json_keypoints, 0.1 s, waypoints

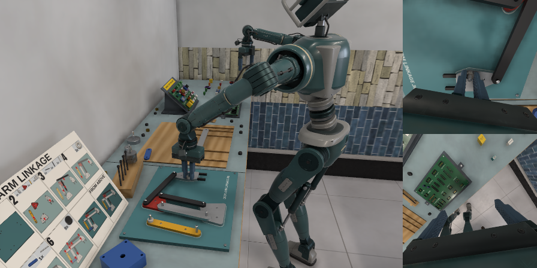R 537 -266 241, 0 0 -100, 0 -100 0, 110. L 222 605 32, 0 1 -100, 96 28 0, 16. Base. Camera -446 1317 652, 59 -69 -42, -77 -64 -1
{"right": {"points": [536.9, -265.9, 360.6, 537.0, -200.9, 240.6, 537.0, -330.9, 240.5]}, "left": {"points": [222.3, 603.5, 152.0, 239.3, 609.8, 32.0, 204.6, 599.5, 32.0]}, "base": [0.0, 0.0, 0.000]}

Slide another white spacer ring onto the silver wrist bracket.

{"right": {"points": [537.2, -265.5, 360.5, 537.3, -200.5, 240.5, 537.3, -330.5, 240.5]}, "left": {"points": [223.0, 604.5, 150.9, 246.9, 611.7, 30.9, 198.9, 597.4, 30.9]}, "base": [0.0, -0.1, 0.000]}
